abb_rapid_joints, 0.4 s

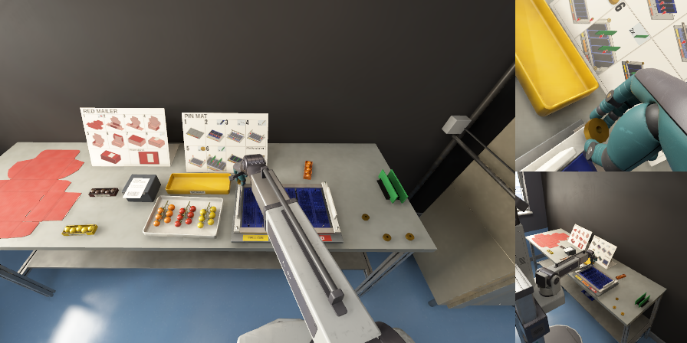R joints -20 82 132 8 -46 -12, 712 270 70, 0 0 -100, 88 47 0, 21, tips 14 28 121, 23 65 123, 6 63 122, -8 29 72, -17 28 66. Torso joints 701. Base. Head 1 46. Camera 35 174 832, 70 2 -72, 3 -100 0
MoveAbsJ [-19.5,82.4,132.0,7.5,-45.9,-12.0], vmax, fine, tool0;
g_MoveTo 20.6;
Set_thumb [13.9,28.5,121.2];
Set_index [23.5,64.6,123.0];
Set_middle [5.5,63.5,122.3];
Set_ring [-7.8,29.3,72.5];
Set_little [-17.0,27.9,66.4];
Set_torso [700.8];
Set_base [0.0,0.0,0.0];
Set_head [1.4,45.8];

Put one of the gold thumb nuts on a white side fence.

MoveAbsJ [-17.9,82.6,138.4,16.3,-48.4,-27.2], vmax, fine, tool0;
g_MoveTo 23.5;
Set_thumb [13.7,26.6,121.3];
Set_index [23.4,66.8,122.9];
Set_middle [5.5,64.5,122.3];
Set_ring [-7.8,29.3,73.5];
Set_little [-16.6,27.7,65.8];
Set_base [0.0,0.1,0.0];
Set_head [1.5,45.8];
